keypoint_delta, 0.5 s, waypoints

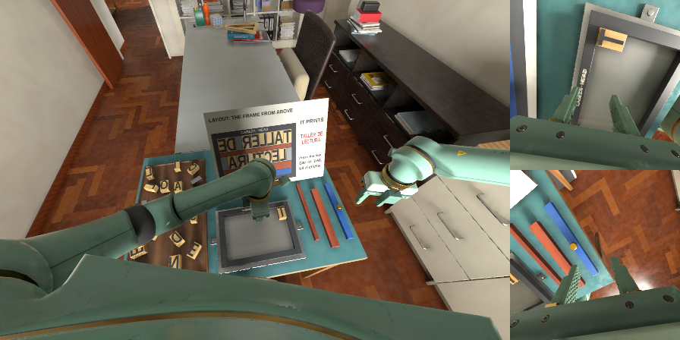R 345 524 246, 0 100 0, 99 0 -13, 50. L 8 586 241, 1 100 1, 18 1 -98, 49. Base. Camera 654, 0 83 56, 100 0 0

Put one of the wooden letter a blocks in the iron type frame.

R499500500501499499501499499 L341501514497499493497500502 B500500500
